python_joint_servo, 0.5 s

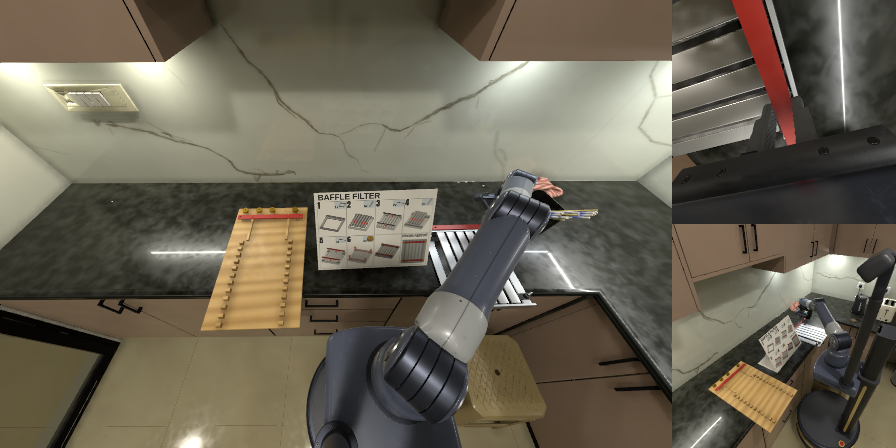R joints 41 80 25 0 76 -133, 569 -438 81, 0 0 -100, 100 3 0, 21. Torso joints 575. Base. Head 0 52. Camera 17 152 787, 62 0 -78, 0 -100 0
arm.servo_j([0.711, 1.390, 0.429, 0.000, 1.324, -2.316])
arm.gripper.move(0.021)
torso.move(0.575)
base.move(0.000, 0.000, 0.000)
head.move(0.000, 0.899)

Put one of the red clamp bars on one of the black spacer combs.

arm.servo_j([0.714, 1.325, 0.588, 0.001, 1.231, -2.319])
arm.gripper.move(0.000)
head.move(-0.001, 0.898)
